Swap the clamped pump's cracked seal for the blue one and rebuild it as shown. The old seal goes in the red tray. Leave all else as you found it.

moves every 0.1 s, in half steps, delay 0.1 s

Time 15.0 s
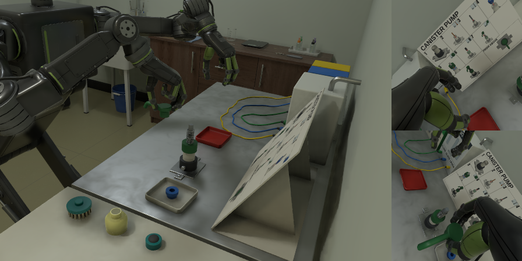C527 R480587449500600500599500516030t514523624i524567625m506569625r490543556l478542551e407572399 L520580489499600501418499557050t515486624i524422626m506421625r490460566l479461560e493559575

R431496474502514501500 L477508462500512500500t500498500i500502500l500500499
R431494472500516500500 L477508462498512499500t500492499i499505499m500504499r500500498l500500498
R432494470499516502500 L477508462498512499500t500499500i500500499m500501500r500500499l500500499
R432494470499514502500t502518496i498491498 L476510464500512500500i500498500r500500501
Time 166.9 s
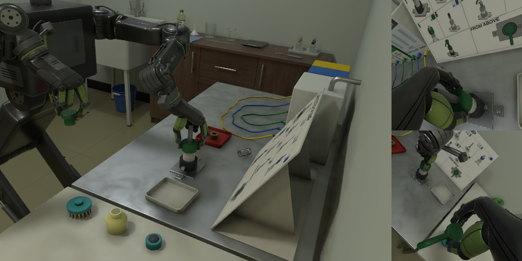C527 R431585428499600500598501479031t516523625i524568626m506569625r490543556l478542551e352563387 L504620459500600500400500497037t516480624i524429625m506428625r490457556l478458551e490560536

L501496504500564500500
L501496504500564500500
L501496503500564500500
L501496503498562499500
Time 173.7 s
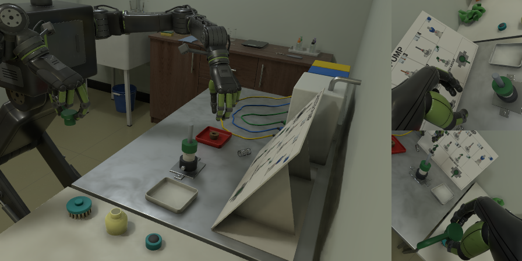C527 R431585428499600500598501479031t515523624i524568626m506569625r490543556l478542551e352563387 L528600473500600498461502592027t515473623i524432625m506431624r489460566l479461559e494551568

L565518539498484499500t500497500i500502500m500503500r501500500l500499500
L562522536499486497500t499507502i500496501m500497502l500500501
L556530534499488497500
L547542529501490498500
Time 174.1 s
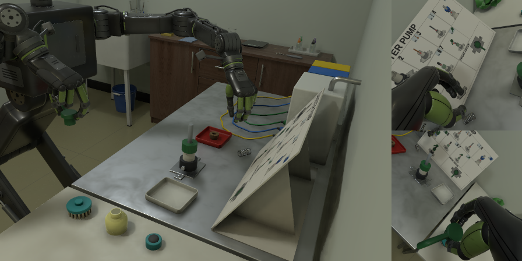C527 R431585428499600500598501479031t515523624i524568626m506569625r490543556l478542551e352563387 L540605479502600497453503588028t515474624i524431625m506431625r490460566l479461560e494554569

L537554521500492500500
L527562514498494499500
L518566510e501530492
L511566506
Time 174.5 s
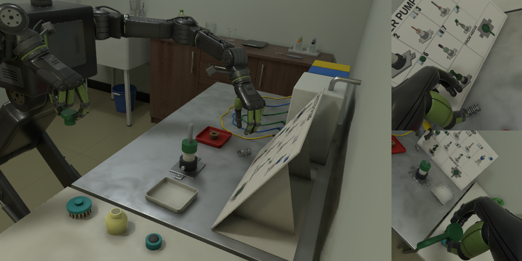C527 R431585428499600500598501479031t515523624i524568626m506569625r490543556l478542551e352563387 L548621483501600497449503586031t515476624i524430625m506430625r490460566l479461560e494561568

L508562503
L508550503
L506536502
L502516501
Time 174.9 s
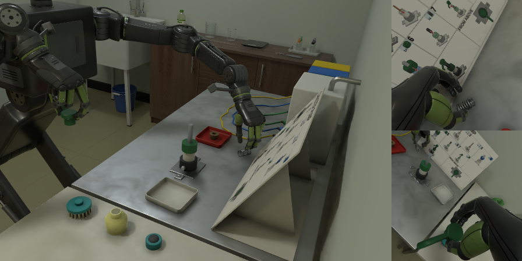C527 R431585428499600500598501479031t515523624i524568626m506569625r490543556l478542551e352564387 L549631483502600497449503586031t515476624i524430625m506430625r490460566l479461560e494568566

L499504502
hold
hold
L499500502
L499504502
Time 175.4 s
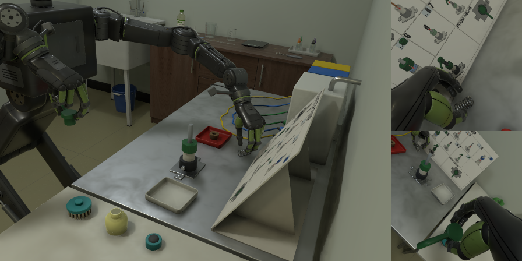C527 R431585428499600500598501479031t515523624i524568626m506569625r490543556l478542551e352564387 L549632483502600497449503586031t515476624i524430625m506430625r490460566l479461560e494568565

L499508502
L497514503
L497516503502502501500
L499516502
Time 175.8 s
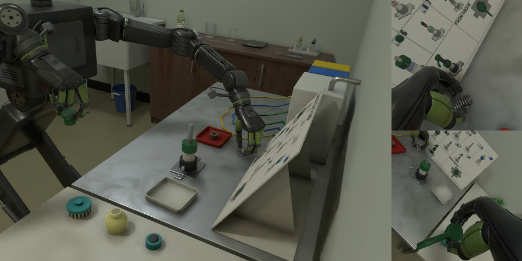C527 R431585428499600500598501479031t515523624i524568626m506569625r490543556l478542551e352564387 L549635483502600498450503586031t515476624i524430625m506430625r490460566l479461560e493570565

L499512502
L497508501
hold
hold
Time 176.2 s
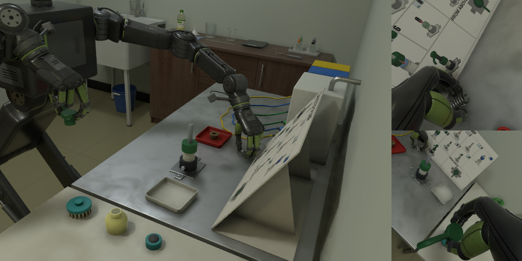C527 R431585428499600500598501479031t515523624i524568626m506569625r490543556l478542551e352564387 L549637483502600498450502587031t515476624i524430625m506430625r490460566l479461560e493571564

L499498502
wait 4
L499498504
hold
L499498502
hold
Lt500495500i500504500m500505500
hold
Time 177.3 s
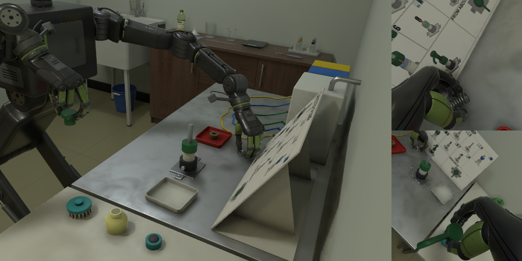C527 R431585428499600500598501479031t515523624i524568626m506569625r490543556l478542551e352564387 L549637483501600498450502587031t515476624i524430625m506431626r490460566l479461560e493572564

Lt500495500i500504500m500506500
Rt500518496 Lt500496500i500504500m500506500
Lt500496500i500504500m500506500
Lt500501500i500504500m500500499
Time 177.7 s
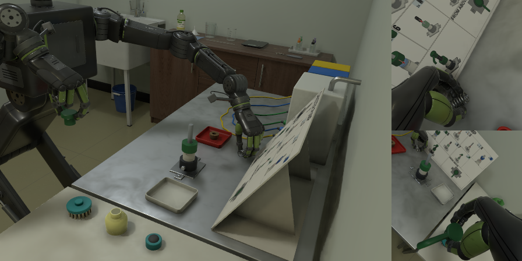C527 R431585428499600500598501479031t515523624i524567626m506569625r490543556l478542551e352564387 L549637483501600498450502587020t515471625i524436625m506437626r490460566l479461560e493572564

Lt500499500i500499500m500502499
Lt501493498i500501499m500504498r500500499l500500499
Lt501490498i500502499m500505499r500500497l500500497
Ll501500497
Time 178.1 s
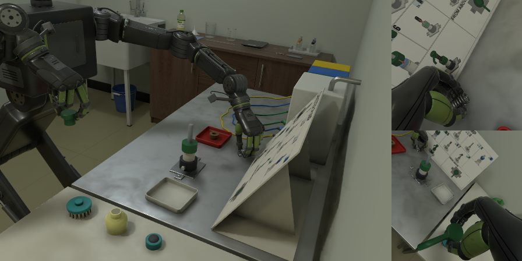C527 R431585428499600500598501479031t514523624i524567626m506569625r490543556l478542551e352564387 L549637483501600498450502587019t515471624i524436625m506438625r490460565l479461559e493572564

Lt500493498r500500497
Lr500500497l501499498
Lm500505498l500500498
Lr500500497l500500498
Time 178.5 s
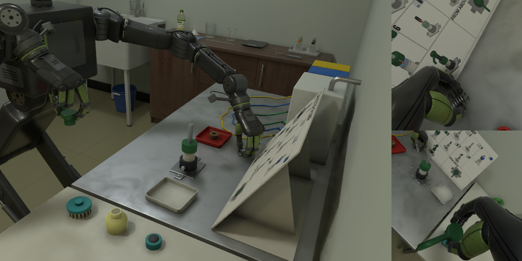C527 R431585428499600500598501479031t514523624i524567626m506569625r490543556l478542551e352564387 L549637483501600498450502587018t515470624i524436625m507438626r491460561l479460555e493572564

Ll500500498
Rt502518496m500491497 L497498501
Lr499499499l500499498
L497498501
hold
Lr500499499l500499499
hold
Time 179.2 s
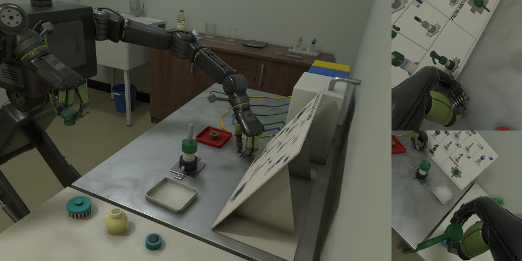C527 R431585428499600500598501479031t515523624i524567626m506569625r490543556l478542551e352564387 L549637483501600498450502587018t515470624i524437625m507438626r490459558l478459552e493572564

L499496502
L499492502
L499486502
L497484501
L497482501
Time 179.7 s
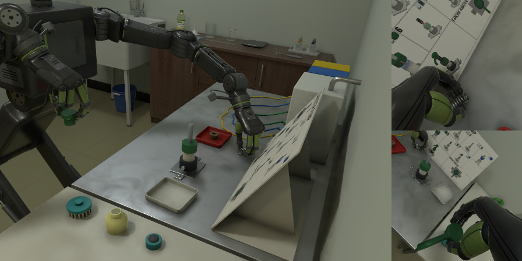C527 R431585428499600500598501479031t515523624i524567626m506569625r490543556l478542551e352564387 L549636483502600498450503587018t515471624i524437625m507438626r490459558l478459552e493571564

Rt503518496 L499480502
L499480502
L499480502
L499484502
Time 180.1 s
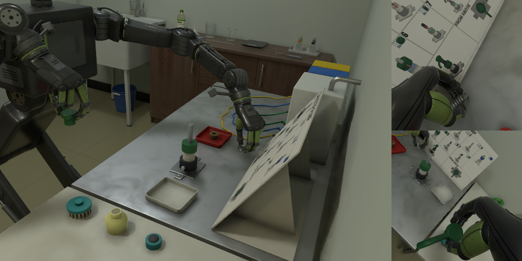C527 R431585428499600500598501479031t516523625i524567626m506569625r490543556l478542551e352564387 L549632483502600498450503586018t515471624i524437625m507438626r490459558l478459552e493569565

hold
hold
hold
L496490501497502503500e500492500
L494482500494502506500
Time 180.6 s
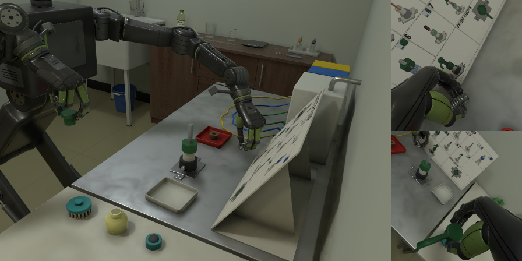C527 R431585428499600500598501479031t516523625i524567626m506569625r490543556l478542551e352563387 L549630483500600497450503587018t515471624i524437625m507438626r490459558l478459552e494568565

L492472499492500512500
L488470498488498515500
L486462497485498518500
L486458497483500524500
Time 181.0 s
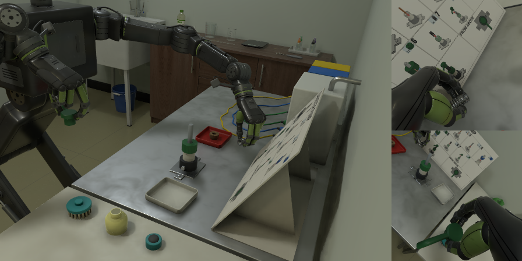C527 R431585428499600500598501479031t516523625i524567626m506569625r490543556l478542551e352563387 L547625482492599490450504586018t515471624i524437625m507438626r490459558l478459552e494567567

L486458497483500526500
L486462497483500524500
L486462497481500523500
L485464495481500525500
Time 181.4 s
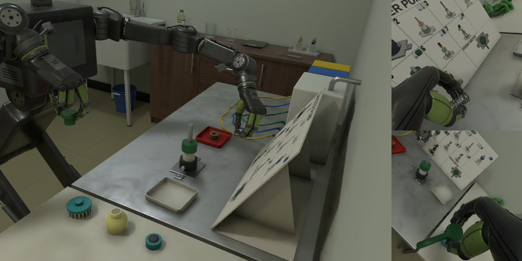C527 R431585428499600500598501479031t516523625i524567626m506569625r490543556l478542551e352563387 L543616480474594478449506586018t515471624i524437625m507438626r490459558l478459552e493569567

L485464495483498526500
L483464494483498524500
Rt500518495m500492497 L483466494483500524500
L483468494481500523500
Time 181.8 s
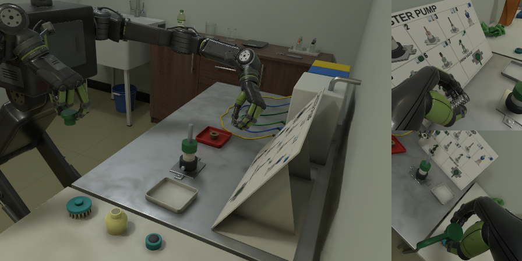C527 R431585428499600500598501479031t516523625i524567626m506569625r490543556l478542551e352563387 L539608478457583466447507584018t515470624i524437625m507438626r490459558l478459552e493570567

L480470491481500523500
L478470490483500526500
L474474489483500526500e498508499
L472476490481498523500
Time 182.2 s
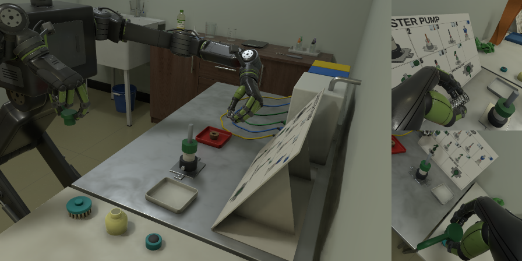C527 R431585428499600500598501479031t515523624i524567626m506569625r490543556l478542551e352563387 L535601476442568455445508583018t515470624i524437625m507438626r490459558l478459552e493572567

L470478490481498523500
L469480487483500526500
L467486484483500526500
L464490483481500523500
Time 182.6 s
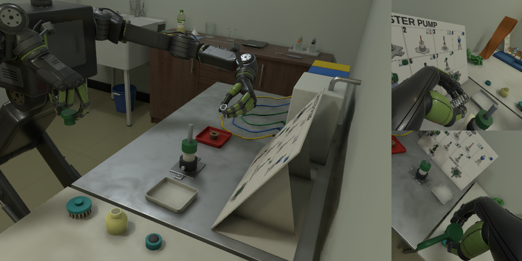C527 R431585428499600500598501479031t515523624i524567626m506569625r490543556l478542551e352563387 L528597472431550447443508582018t515470624i524437625m507438626r490459558l478459552e492577569

L464492483481498523500
L464492483483498526500e487542502
Rt502518496 L464494483483500524500e482550496
L464496481481500523500e481550493
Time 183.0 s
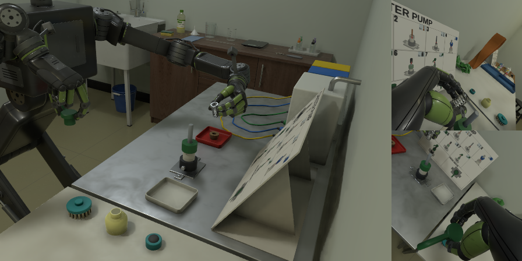C527 R431585428499600500598501479031t515523624i524567626m506569625r490543556l478542551e352563387 L520594468424529441441508580018t515470624i524437625m507438626r490459558l478459552e489586570

L462498481484500522500e479550493
L462496481485500520500e477548492
L464494481486500516500e480538495
L464494483489500513500e484528497
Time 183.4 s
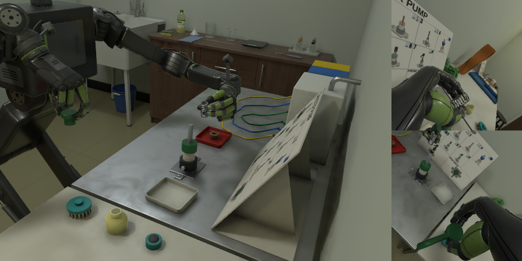C527 R431585428499600500598501479031t515523624i524567626m506569625r490543556l478542551e352563387 L512593464421510439439508579018t515470624i524437625m507438626r490459558l478459552e484596569

L465500484493500508500e484528497
L470506488496500505500e483530494
L481512493499500504500e486524493
L492514499e491512495
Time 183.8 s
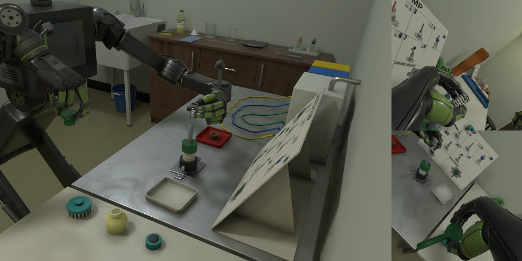C527 R431585428499600500598501479031t515523624i524567626m506569625r490543556l478542551e352563387 L505594460421502439439507579018t515470624i524437625m507438626r490459558l478459552e481602568

hold
hold
hold
L499502502499500502500
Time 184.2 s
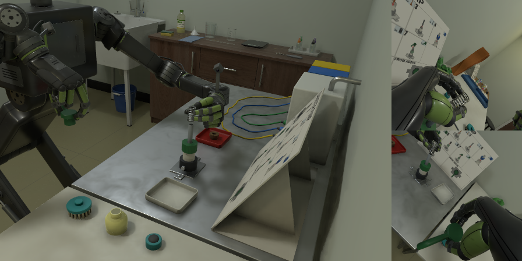C527 R431585428499600500598501479031t515523624i524567626m506569625r490543556l478542551e352563387 L504596460421502439439507579018t515470624i524437625m507438626r490459558l478459552e480602568

L499506502499500504500
L499506502
L499506502
L499506502
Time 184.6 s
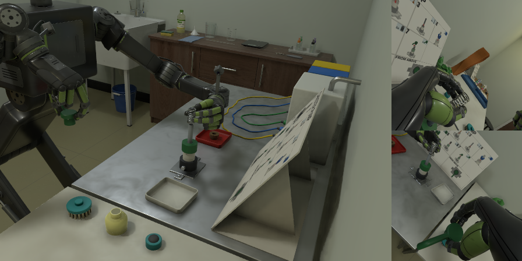C527 R431585428499600500598501479031t515523624i524567626m506569625r490543556l478542551e352563387 L505598460421500439439506579018t515470624i524437625m507438626r490459558l478459552e480603567

L497506501
L497504501
L499504502
L499504502
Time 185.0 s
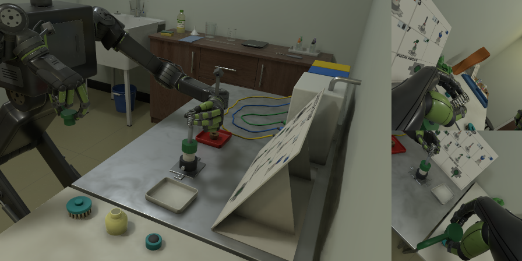C527 R431585428499600500598501479031t515523624i524567626m506569625r490543556l478542551e352563387 L505599460421500439439506579018t515470624i524437625m507438626r490459558l478459552e479604566

L499506502
L499508504
L499508504
hold
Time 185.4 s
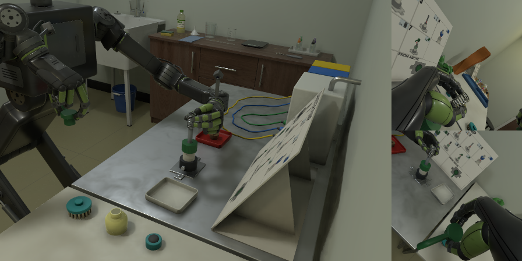C527 R431585428499600500598501479031t515523624i524567626m506569625r490543556l478542551e352563387 L505601460421500439439506579018t515470624i524437625m507438626r490459558l478459552e479605566

hold
hold
L499502502
L499508502
L499512502
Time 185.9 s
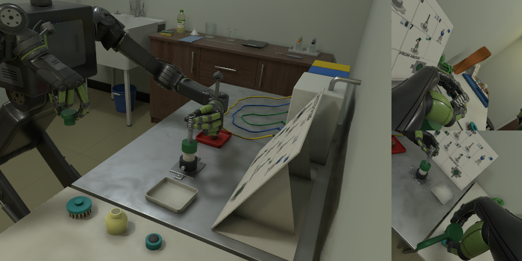C527 R431585428499600500598501479031t515523624i524567626m506569625r490543556l478542551e352563387 L505603460421500439439506579018t515470624i524437625m507438626r490459558l478459552e479605566

L499514502
L500518500
L498520499
L497520501
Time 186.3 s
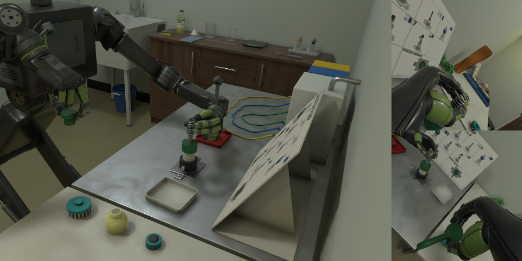C527 R431585428499600500598501479031t515523624i524567626m506569625r490543556l478542551e352563387 L505607460421500439439506579018t515470624i524437625m507438626r490459558l478459552e477607564

L499520504
L499518504
L499514502
L499510502
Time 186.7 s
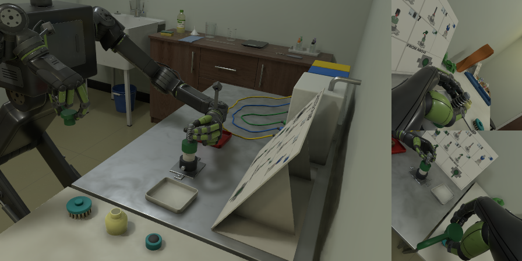C527 R431585428499600500598501479031t515523624i524567626m506569625r490543556l478542551e352563387 L505611460421500439439506579018t515470624i524437625m507438626r490459558l478459552e476608563

L499508504
L499506504
L499502502
L499500502
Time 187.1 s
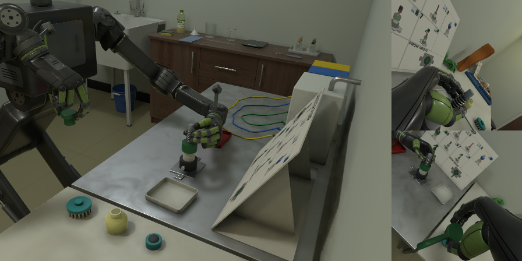C527 R431585428499600500598501479031t515523624i524567626m506569625r490543556l478542551e352563387 L505613460421500439439506579018t515470624i524437625m507438626r490459558l478459552e476609562

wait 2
Lt500496499m500502499r500499500
Lt499500500i500501500m500501500r500500499
Lt500502500i500498500m500498500r500501500
Lt500504500i500495500m500496500r500501500
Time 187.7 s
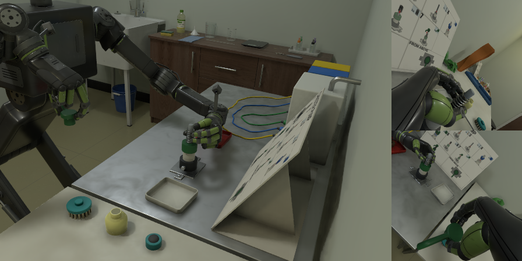C527 R431585428499600500598501479031t515523624i524567626m506569625r490543556l478542551e352563387 L505613460421500439439506579020t515472624i524437625m507438626r490459557l478459552e476609562

Lt500510500i500489500m500486499r500500502l500501502
Lr500500502l500501504
Lm499492500r500500504l500501503
Lr500501504l501502503
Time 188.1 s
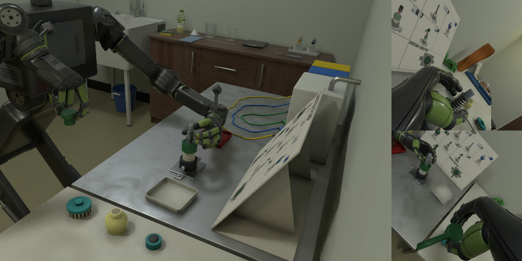C527 R431585428499600500598501479031t515523624i524567626m506569625r490543556l478542551e352563387 L505613460421500439439506579040t515481624i524426625m507425625r490459559l478460554e476609562

Li500499500l501502503
Lr500500502
Lr500500502l500500502
Lr500500502
Lr500500502
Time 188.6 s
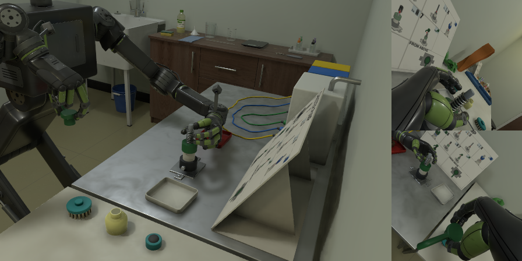C527 R431585428499600500598501479031t515523624i524567626m506569625r490543556l478542551e352563387 L505613460421500439439506579043t515482624i524425625m506424626r490460564l479461558e476609562

Lr500500502l500499501
hold
R504498506500498500500 L504496506
R516498510500496500500 L516492514
R531498515500494500500t503518496m499492497 L529488525
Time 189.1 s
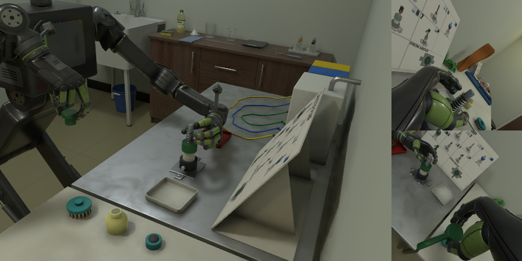C527 R433585429499600501598501481031t515523624i524567626m506569625r490543556l478542551e354564387 L507612462421500439439506579043t515482624i524425625m506424626r490460566l478461559e476608562

R543500521500492500500 L538484536
R552500528500490500500 L542482544t500512500i500488500m500488500e516474514
R555500530498488499500 L539476552t500523500i500476500m500476500e517476519
R558500528499486497500 L521474560t500527499i499474500m500472500e502494530
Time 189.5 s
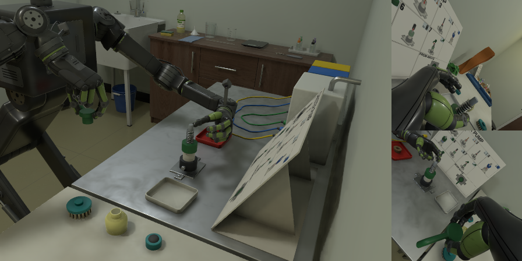C527 R444586434499600500599501488030t517523624i523567626m505569624r490543556l478542551e371568386 L515608470421500438439506579065t515493625i524413626m506413626r490460566l478461559e480604565

R558498528501486498500 L496474566500500500500t501519498m500481499e488508553
R557498530500488500500 L476476568i500492499e481508572
R557500530498488499500t500518496 L466476567
R558500528501488498500 L465476564t500501500
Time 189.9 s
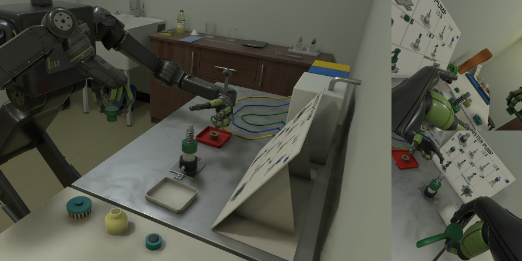C527 R457586440499600500600501498030t517523624i523567626m505569624r490543556l478542551e386571389 L512603484421501438438506578096t515512623i524396625m506394625r490460566l478461559e476605580

R557500526501488498500 L466476562
R555500523501486498500 L466476562
R559500525501486498500 L463478563
R559500527500488500500 L462480561e466502556
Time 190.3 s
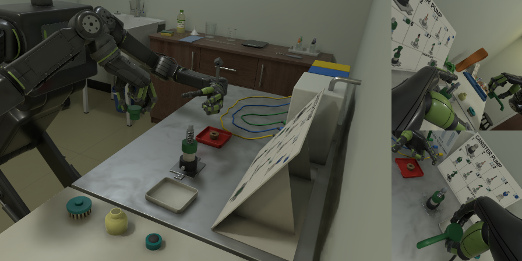C527 R471587445499600501600501509030t516523624i523567626m505569624r490543556l478542551e398572394 L505599498422500438438506578096t515512623i524396625m506394625r490460566l478461559e470604596

R558500528498488499500 L464480555
R558500528499488497500 L470482545
R557500526501488498500 L479484535e477502524
R557500526501488498500 L486490523e482510509
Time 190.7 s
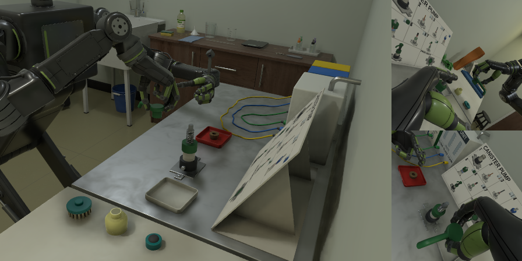C527 R484587451499600500598501518030t516523624i523567626m505569624r490543556l478542551e409571400 L499595509422500438438506578096t515512623i524396625m506394625r490460566l478461559e464604605

R557500526501486498500
R556500528501486498500
R557500526501488498500
R551506524501490498500
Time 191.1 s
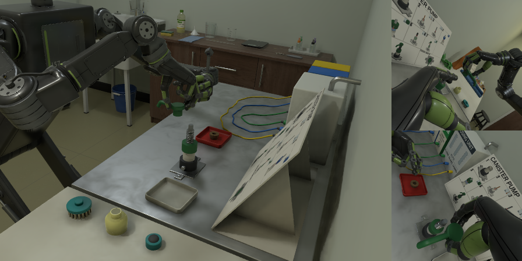C527 R498588457499600500596501528030t516523624i523567626m505569624r490543556l478542551e419570408 L499595510421500438438506579096t515512623i524396625m506394625r490460566l478461559e463604606

R542516521501490498500
R527524514
R511526506501498498500t500518496
R499520502
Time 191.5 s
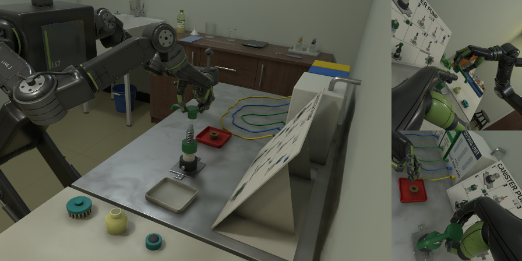C527 R505593460499600501595501533030t515523624i523567626m505569624r490543556l478542551e423572412 L499595510421500438439506579096t515512623i524396625m506394625r490460566l478461559e463604606

hold
R496500499
hold
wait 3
L497498497
